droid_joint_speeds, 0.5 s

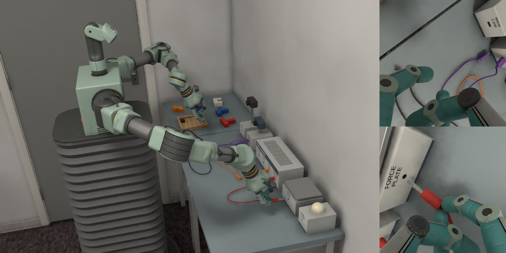R joints 91 60 -119 88 -122 45 33, 592 -439 53, 46 -2 -89, -88 5 -46, 15, tips 0 28 100, 9 3 145, -8 2 145. L joints 92 44 -106 131 -155 92 63, 480 175 139, 47 -2 -88, 88 -5 47, 32, tips 0 -29 103, 18 -10 146, -19 -10 146. Torso joints 385. Base. Camera 123 -1620 1033, 14 88 -46, 98 -19 -7

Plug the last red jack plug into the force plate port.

[-0.02, -0.06, 0.01, -0.12, 0.13, -0.01, -0.14, 1.00, 0.000, 0.000, 0.000, 0.000, 0.000, 0.000, 0.000, 0.000, 0.000, 0.00, 0.00, 0.00, 0.00, 0.00, 0.00, 0.00, 0.78, 0.000, 0.000, 0.000, 0.000, 0.000, 0.000, 0.000, 0.000, 0.000, 0.000, 0.000, 0.000, 0.000]
